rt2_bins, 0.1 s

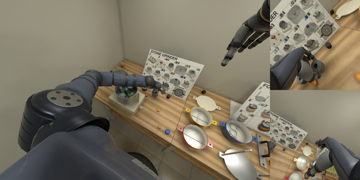R 550 2 517, 0 0 -100, 100 0 0, 96, tips 15 -12 123, 21 106 124, 4 106 125, -13 107 122, -28 104 102. L 583 232 69, 0 0 -100, -100 9 0, 25, tips 15 -19 124, 15 -73 125, 6 -45 63, -10 -42 57, -22 -42 51. Base. Head 40 52. Camera 108 49 711, 48 40 -78, 64 -77 0

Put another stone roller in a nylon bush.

0 128 128 128 128 128 128 0 128 128 128 128 128 128 128 128 128 128 128 128 128 128 128 126 131 139 128 128 128 229 128 128 128 128 128 128 128 128 128 128 128 128 128 128 128 128 128 128 128 128
